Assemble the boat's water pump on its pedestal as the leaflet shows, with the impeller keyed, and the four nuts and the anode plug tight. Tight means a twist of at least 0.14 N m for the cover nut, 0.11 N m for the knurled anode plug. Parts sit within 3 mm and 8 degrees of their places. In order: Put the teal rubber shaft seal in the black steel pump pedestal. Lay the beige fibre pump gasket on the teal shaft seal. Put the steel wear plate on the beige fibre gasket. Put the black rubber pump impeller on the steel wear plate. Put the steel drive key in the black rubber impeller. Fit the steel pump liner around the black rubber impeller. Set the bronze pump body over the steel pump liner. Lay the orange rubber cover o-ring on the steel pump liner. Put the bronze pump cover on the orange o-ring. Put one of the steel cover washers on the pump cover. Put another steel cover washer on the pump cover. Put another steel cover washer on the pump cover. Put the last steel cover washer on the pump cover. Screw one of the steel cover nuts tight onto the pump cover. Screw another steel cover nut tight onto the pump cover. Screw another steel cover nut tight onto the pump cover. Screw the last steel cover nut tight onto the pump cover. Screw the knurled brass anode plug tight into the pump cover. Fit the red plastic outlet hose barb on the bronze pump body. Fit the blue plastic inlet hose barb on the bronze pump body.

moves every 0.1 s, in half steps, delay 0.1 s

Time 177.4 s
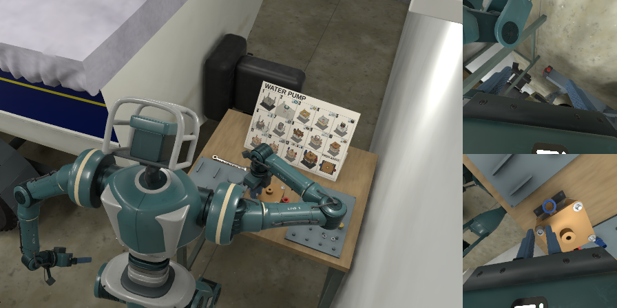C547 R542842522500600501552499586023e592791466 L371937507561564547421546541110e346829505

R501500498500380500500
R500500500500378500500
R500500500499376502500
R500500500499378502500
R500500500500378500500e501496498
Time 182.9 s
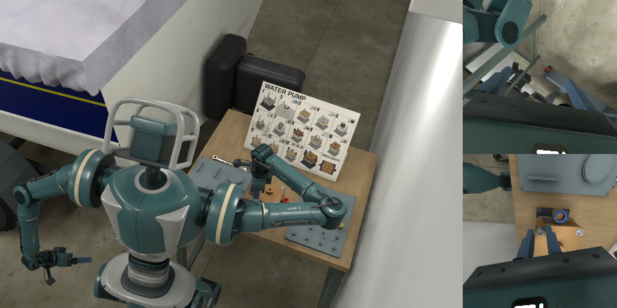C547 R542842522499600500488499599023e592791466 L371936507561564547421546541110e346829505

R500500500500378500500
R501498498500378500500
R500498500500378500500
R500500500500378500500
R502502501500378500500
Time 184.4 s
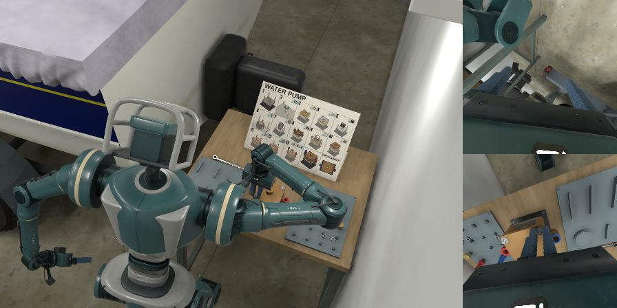C547 R542842522499600500423499563012e592790466 L371936507561564547421546541110e346829505

R501500498500622500500e499494502
R500500497500622500490
R500500497500622500500
R501498498500622500500
R500498500500622500500
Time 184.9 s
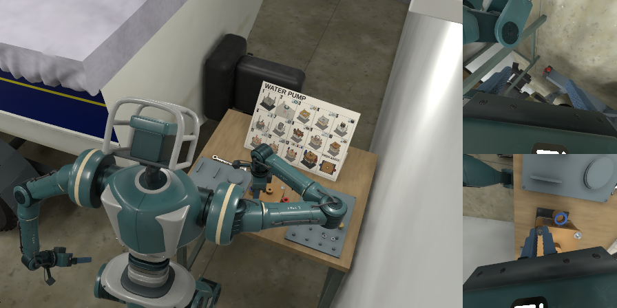C547 R542842523500600501524499597012e592790466 L371937507561564547421546540110e346829505

R501498498500622500500
R501500498500622500500
R501500498500622500500
R501500498500622500500e499496502
R501500498500622500500
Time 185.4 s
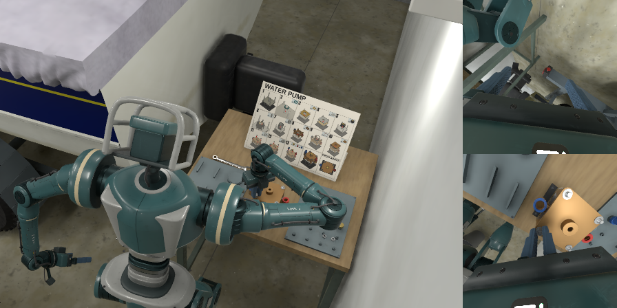C547 R543842523501600501598499521012e592791466 L371936507561564547421546541110e346829505

R500500497500622500500
R500500497500622500500
R500500497500622500500
R500500497500622500500
R500500497499622502500e499496502
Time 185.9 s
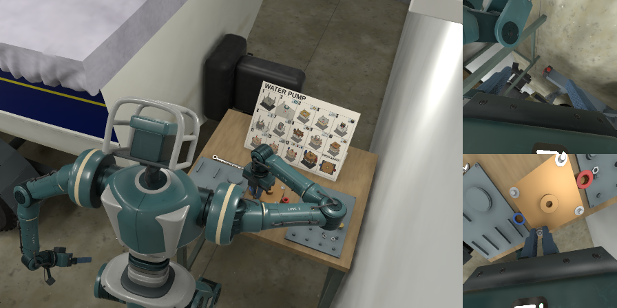C547 R543842522501600500561499421012e592792466 L371937507561564547421546540110e346829505

R500500497499622502500
R500500497499622502500
R500500497500620500500
R500500497500612500515
R500500497500572500511
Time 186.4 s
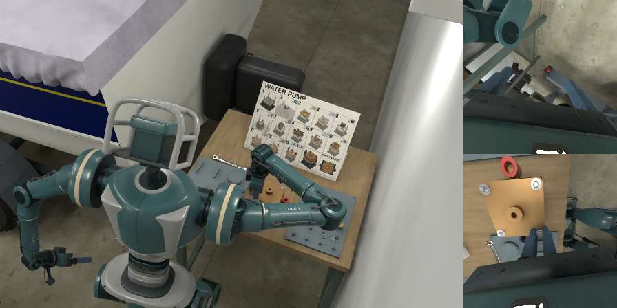C547 R543843522500600499458499409015e592792466 L371936507561564547421546541110e346829505

R498500499500528500500
hold
R500500500500492500500
R502500501500450500500
R499500502500404500500e500492503
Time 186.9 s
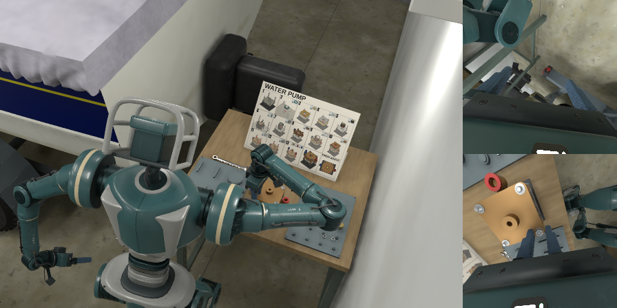C547 R543843522500600499460499408023e592792466 L371936507561564547421546541110e346829505

R500500500500382500500
R501498498500378500500
R501500498500378500500
R500500500500378500500
R500500503500378500500
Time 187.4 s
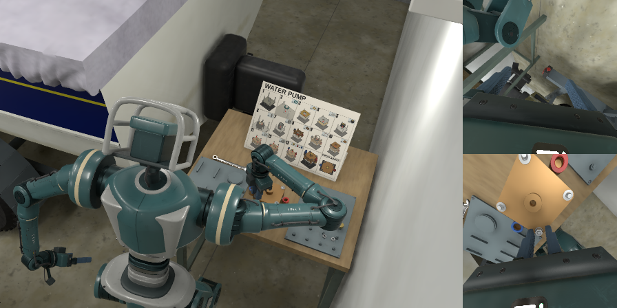C547 R543842522501600500564499423023e592792465 L371936507561564547421546541110e346829505

R500500503500378500500
R500500500500380500500e500494500
R500500500500378500500
R500502500500378500500
R499502502500378500500
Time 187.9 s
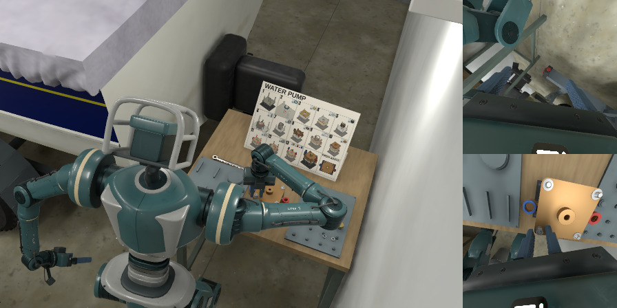C547 R543843522501600500597499524023e592791466 L371937507561564547421546541110e346829505

R499500502500378500500
R500500500500378500500e500492503
R500500500500378500500
R500500500500378500500
R500500500500378500500
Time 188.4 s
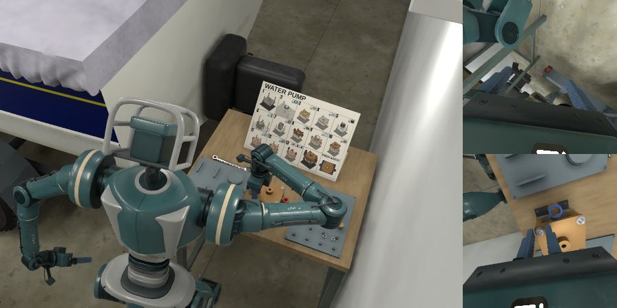C547 R542843523500600501521499598023e592790466 L371936507561564547421546540110e346829505

R501500498500378500500
R501500498500378500500
R500500500500378500500
R500500500500378500500e500494500
R498500499500378500500
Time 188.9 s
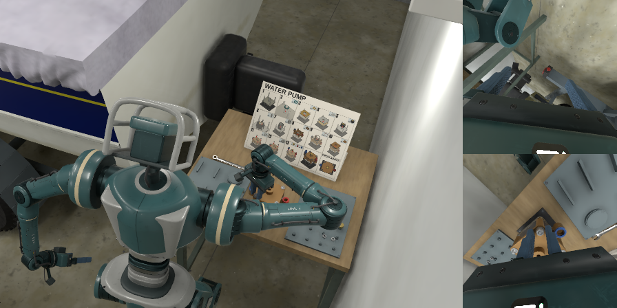C547 R542843522499600500421499561023e593790466 L371936507561564547421546541110e346829505

R498500499500378500500
R500500500500396500485
R500500500500478500500
R500500500498568499500
R500500500500612500500e500496500
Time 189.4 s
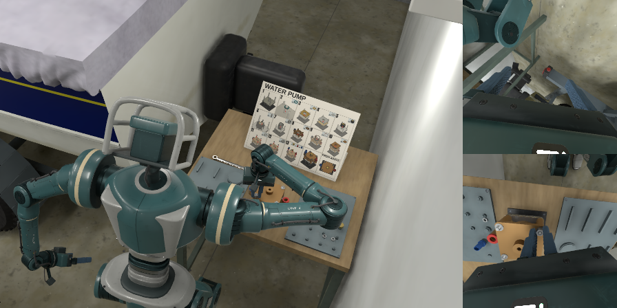C547 R542843522499600500403500524012e592790466 L371936507561564547421546541110e346829505

R502500501500622500500
R502502501500622500500
R503502500500622500500
R503502500500622500500
R503502500500622500500
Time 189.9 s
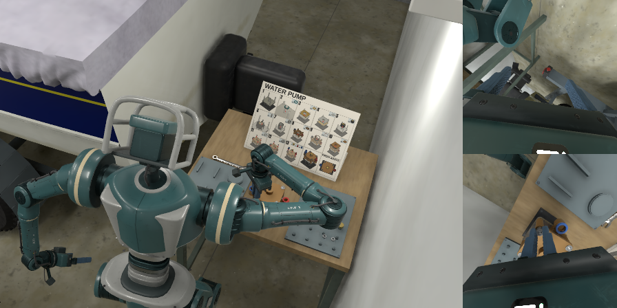C547 R542843522499600501479499598012e592791466 L371937507561564547421546540110e347829505

R503502500500622500500e501496498
R501500498500622500500
R503500497498622499500
R503500497498622499500
R503500497498622499500
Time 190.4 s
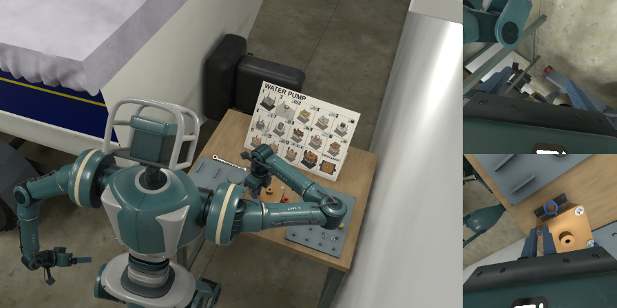C547 R542843523500600501579499561012e592791466 L371936507561564547421546540110e346829505

R500500497498622499500
R500500497498622499500
R500500497500622500500e500496500
R498500496500622500500
R498500496499622502500
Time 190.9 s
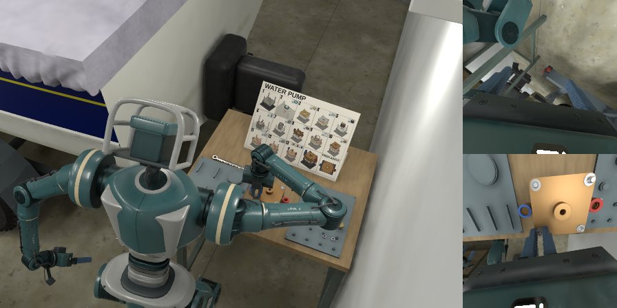C547 R543843522501600501589499455012e592791466 L371937507561564547421546540110e346829505

R500500497499620502500
R500500497499620502500
R500500497499622502500
R498500499499622502500e499500502
R498500499500622500500
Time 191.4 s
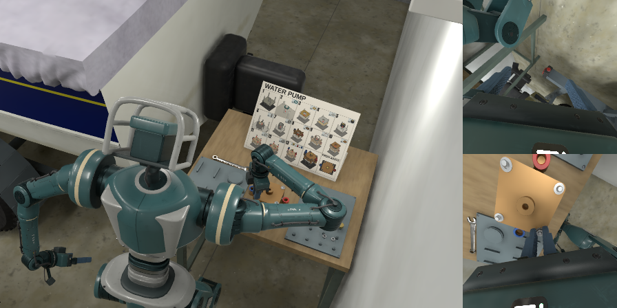C547 R543843522500600500499500400012e592792466 L371936507561564547421546541110e346829505

R498500499500614500515
R498500499500572500511
R500500500500526500500
hold
hold
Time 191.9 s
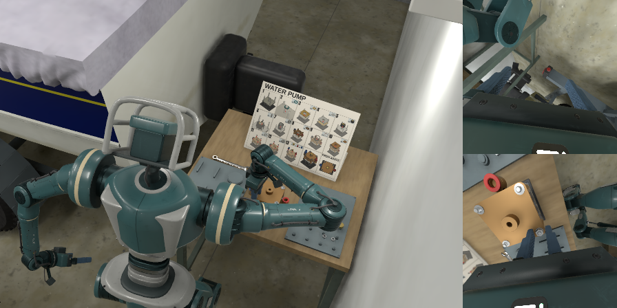C547 R543843522500600499448500415023e592793466 L371936507561564547421546541110e346829505

hold
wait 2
R500500500500454500500
R499498502500408500500e500492503
R499498502500388500500
R502498501500388500500
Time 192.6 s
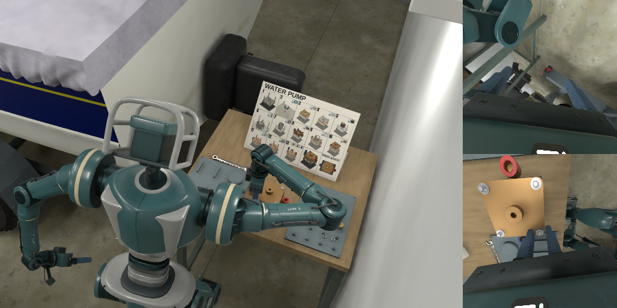C547 R543843522500600499498499400023e592792466 L371937507561564547421546541110e346829505

R500500500500388500500
R500500500500386500500
R500500500500386500500
R500500500500386500500
R500500500500386500500e502490501
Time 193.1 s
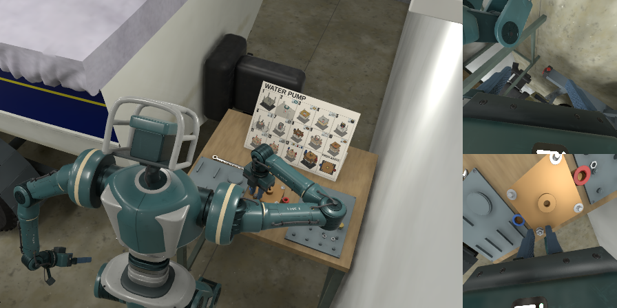C547 R543843522501600500585499448023e592792466 L371936507561564547421546541110e346829505

R500500500500386500500
R500500500500388500500
R498500499500388500500
R500500500500386500500
R500500500500386500500
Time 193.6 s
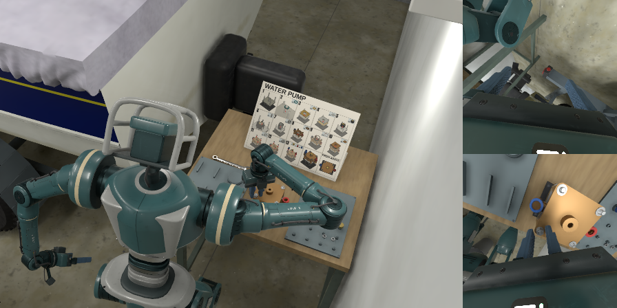C547 R543843522501600501588499548023e592791466 L371936507561564547421546541110e346829505

R500502500500386500500
R500502500500386500500
R500500500500386500500e501494498
R500500500500388500500
R500500500500388500500
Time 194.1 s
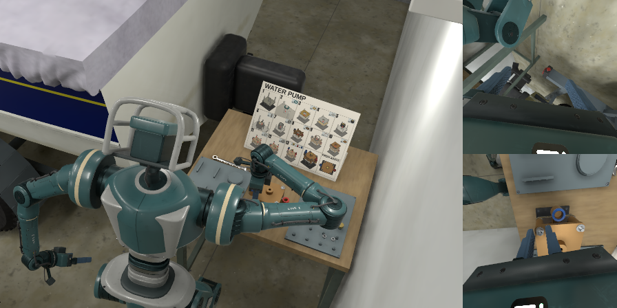C547 R542843523500600501503499600023e592790466 L371936507561564547421546541110e346829505

R500500500500386500500
R500500500500386500500
R500500500500386500500
R500500500500388500500e501492498
R500498500500386500500
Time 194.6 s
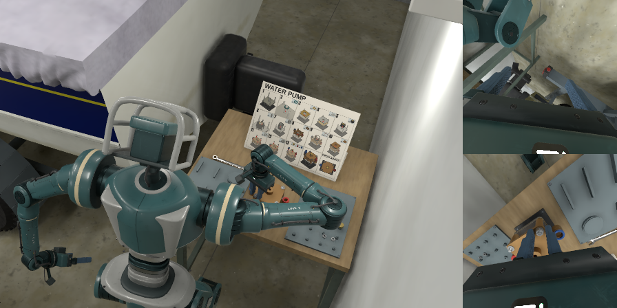C547 R542843522499600501415499553023e592790466 L371936507561564547421546541110e346829505

R500498500498386499500
R500500500498394499477
R500500500500434500500
R501500498500476500500
hold
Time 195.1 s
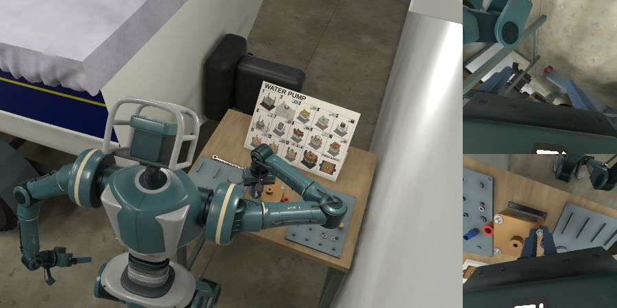C547 R542843522499600500401499484012e592790466 L371936507561564547421546541110e346829505

R500500500500508500500
R498500499500546500500
R498500499500590500500
R498500499500610500500
R498500499500614500500e501498498
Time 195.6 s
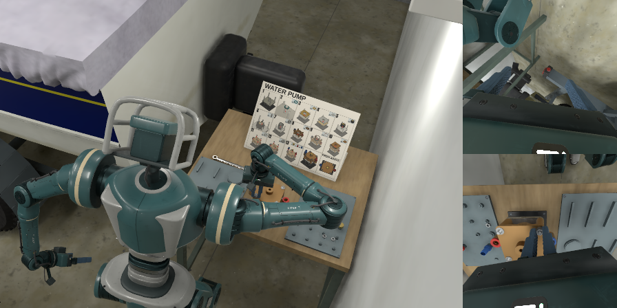C547 R542843522499600500407499537012e592790466 L371936507561564547421546540110e346829505

R498500499500616500500
R500500497500616500500
R500500497500614500500
R501500498500614500500
R500500500500614500500e502496501
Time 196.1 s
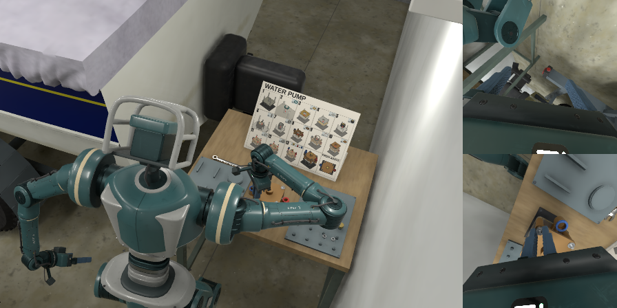C547 R542843522500600501487499599012e592791466 L371937507561564547421546540110e346829505

R500500500500616500500
R500500500500616500500
R500500500500616500500
R500500500500616500500
R500500500500616500500
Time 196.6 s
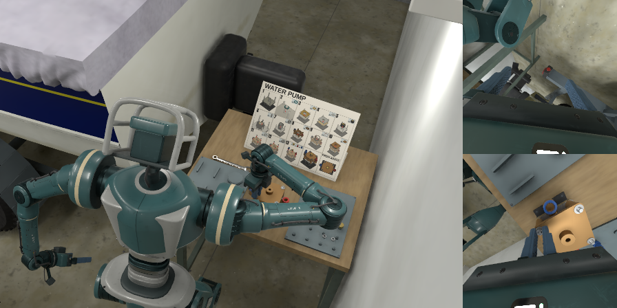C547 R543843522501600500580499560012e592791466 L371936507561564547421546541110e346829505

R500500500500614500500
R499500502500614500500e501498498
R499498502500616500500
R499498502500616500500
R499498502500614500500
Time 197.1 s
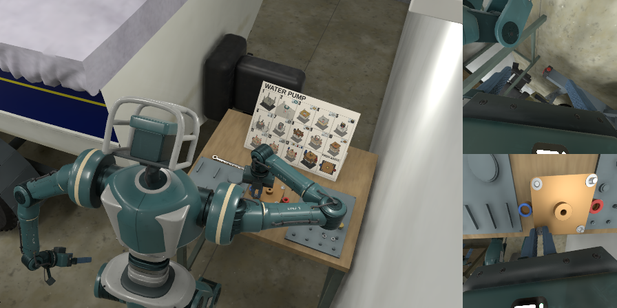C547 R543843522501600500591499460012e592791466 L371936507561564547421546541110e346829505

R499498502501610498500
R499498502501592498500
R499500502500572500500e500492503
R500500500500560500500
R500500500500558500500
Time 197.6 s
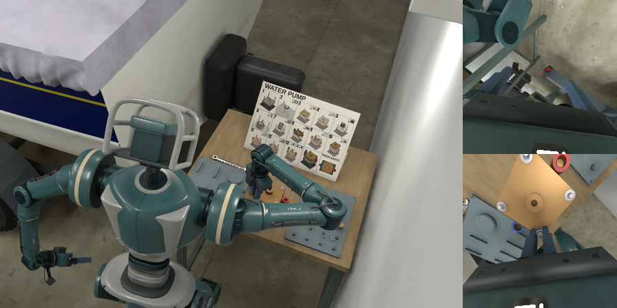C547 R543843522501600499536499407012e592791466 L371937507561564547421546541110e346829505

R500500500500558500500
R500500500500558500500
R500500500500558500500
R501500498500554500500
R503500500500536500500
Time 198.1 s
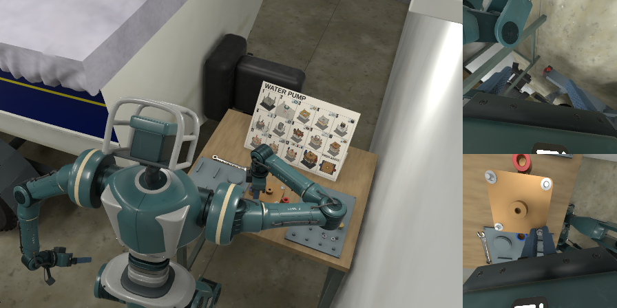C547 R543843522500600499487499401012e592792466 L371936507561564547421546541110e346829505

hold
hold
hold
hold
R501500498500502500515
R501500498500502500511
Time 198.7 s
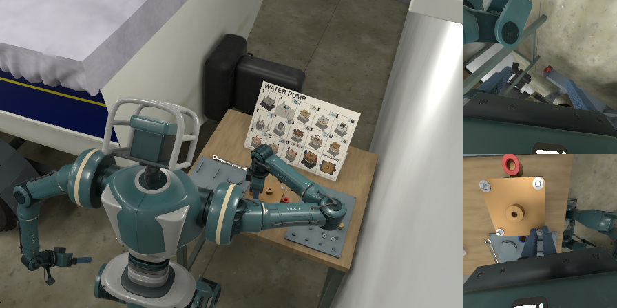C547 R543843522500600499480499402018e592792466 L371936507561564547421546541110e346829505

R500500500
hold
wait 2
R508472496500488500500
R522448492500472500500
R545458483500444500500
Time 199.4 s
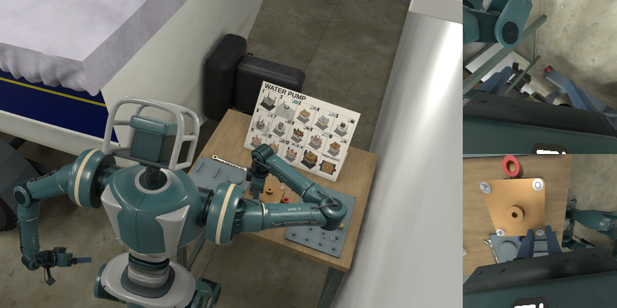C547 R544839522500600499486499401023e593790464 L371936507561564547421546541110e346829505

R564486475500414500500
R577502470500400500500
R577506470500396500500
R574508470500396500500
R574510470501396498500
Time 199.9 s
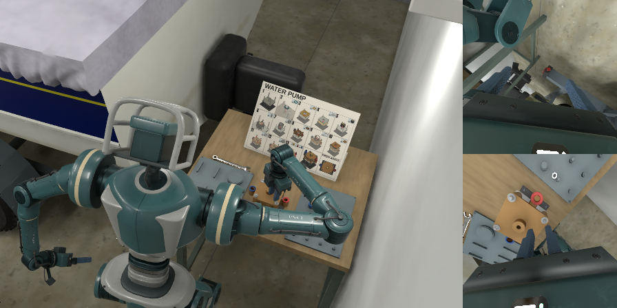C547 R562836515500600500562500421023e593785445 L371936507561564547421546541110e346829505

R571518470501396498500
R571528473498396499500
R570534475498396499500
R570538472500396500500
R569538469500396500500
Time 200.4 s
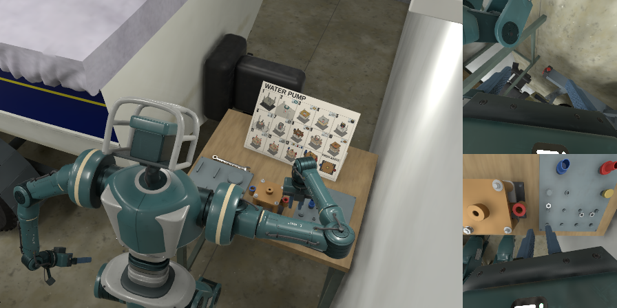C547 R581843508501600500600499504023e590781433 L371936507561564547421546541110e346829505

R572540469501396498500
R575538469501396498500e493496476
R577536470500396500500
R576536474500396500500
R572538476500396500500
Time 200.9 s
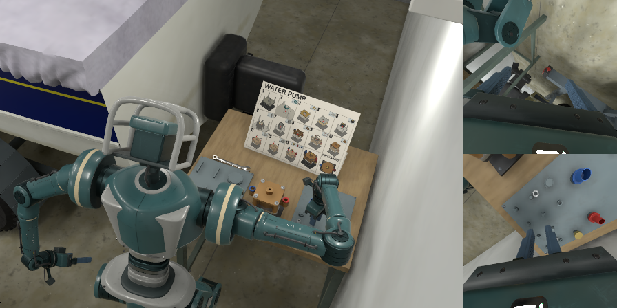C547 R600853500500600501555499584023e589780428 L371936507561564547421546541110e346829505

R567534478500402500500
R561530480500412500500
R543530486500440500500
R524528493501470498500
R507516498501490498500
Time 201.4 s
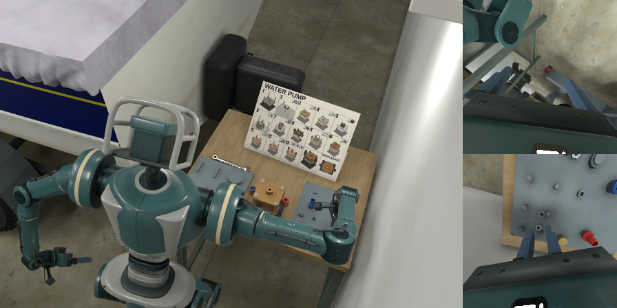C547 R615862495499600501486499599023e590781430 L371936507561564547421546541110e346829505

R501506498
hold
hold
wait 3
R498512499
R497524497
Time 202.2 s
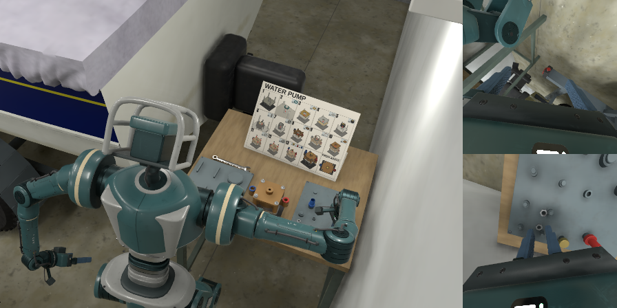C547 R616864495500600501483499599023e590781430 L371936507561564547421546541110e346829505

R500526497
R501518498
R500510497
hold
hold
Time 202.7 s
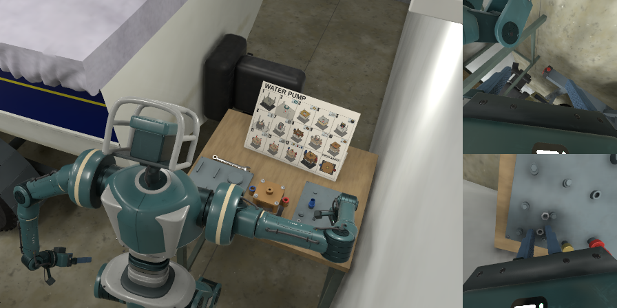C547 R616869494499600501483499599023e590781431 L371936507561564547421546541110e346829505

R500500500500500500485
hold
hold
hold
R500498500
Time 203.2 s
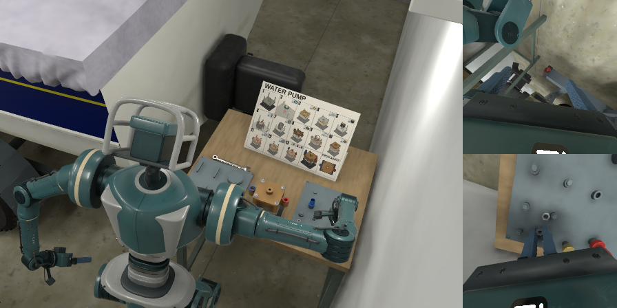C547 R616869494499600501483499599012e590781431 L371936507561564547421546541110e346829505

R499486502
R500474503
R500476500
R498484499
R498492499
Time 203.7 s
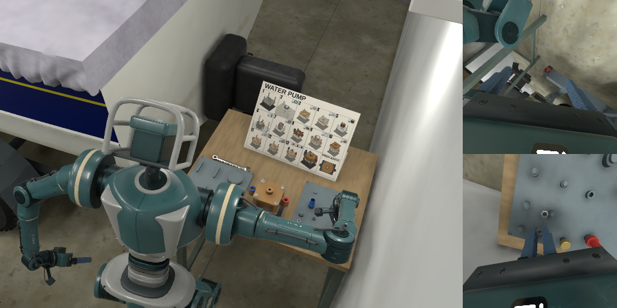C547 R615864494500600501483499599012e589780430 L371936507561564547421546541110e346829505

hold
hold
hold
R487480513500486500500
R468460526500470500500
R448452545500452500500
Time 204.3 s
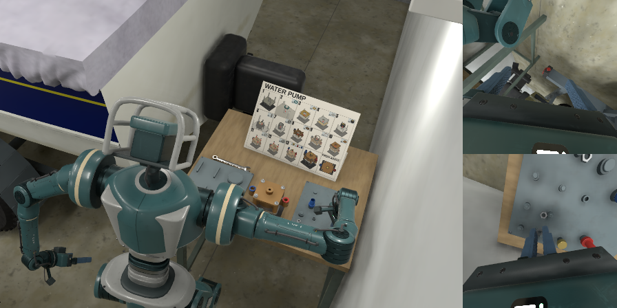C547 R612859497499600501473499596012e589780429 L371936507561564547421546541110e346829505

R433456559500438500500
R428458568499432502500
R430458567499432502500
R427458564500430500500
R424460561500430500500
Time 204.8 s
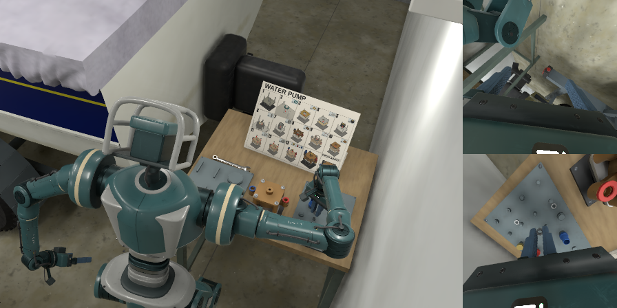C547 R593848513499600500423499563012e592784439 L371936507561564547421546541110e346829505

R424460561500432500500e512514561
R424462564500432500500e508512572
R424466567500434500500e505514579
R427472564500436500500e501514581
R444484550500450500500e499506561
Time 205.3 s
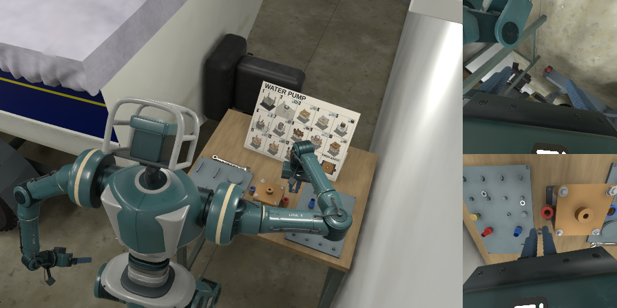C547 R573838530499600500400499506012e593788458 L371937507561564547421546540110e346829505

R463498532500466500500e497506542
R481504513499484502500
R493506502
R501506498502500501500
R503508497
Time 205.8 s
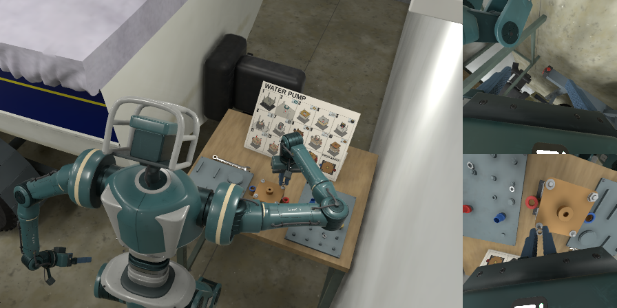C547 R568839534499600499400499490012e593789463 L371936507561564547421546541110e346829505

R501506498
R498506499
hold
hold
hold
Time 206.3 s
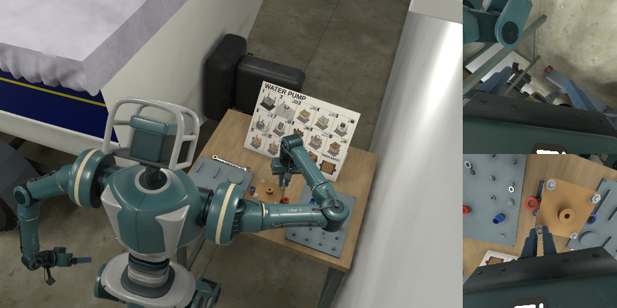C547 R568840534499600500400499490012e593789463 L371936507561564547421546541110e346829505

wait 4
R503500497
R502502494
R501510496
R500516500
hold
R501506498498508499500
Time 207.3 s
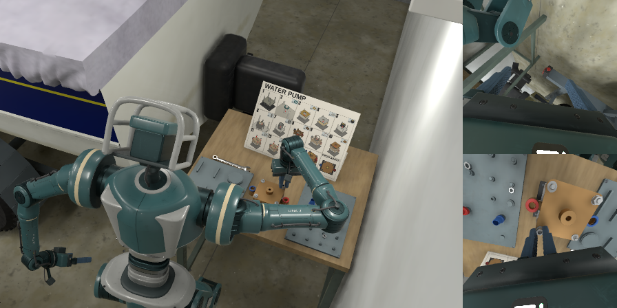C547 R568841533499600500400499490012e593789462 L371936507561564547421546541110e346829505

R501504498498548499500
R501504498500594500500
R501504498500616500500
R501504498499622502500
R503504497499622502500
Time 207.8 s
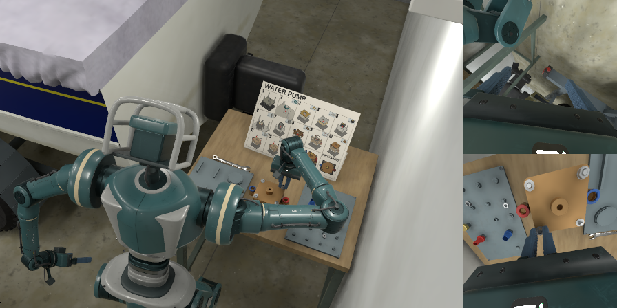C547 R568842533499600501416499554012e593790462 L371937507561564547421546541110e346829505

R503504497500622500500
R503504497498622499500e501494498
R503504497497622500500
R503504497500622500500
R503504497500622500500
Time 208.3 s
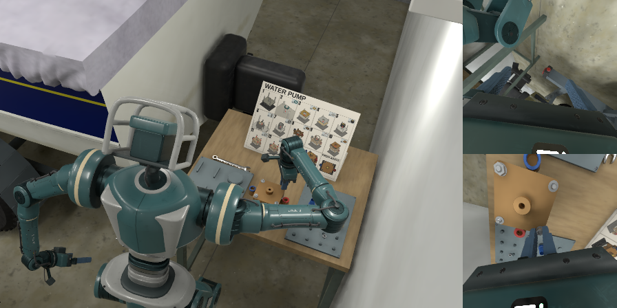C547 R568842534499600501511499599012e593790462 L371937507561564547421546540110e346829505

R501504496498622499500
R501504496497624500500
R501504496499622502500
R501504496498622499500
R501504496498622499500
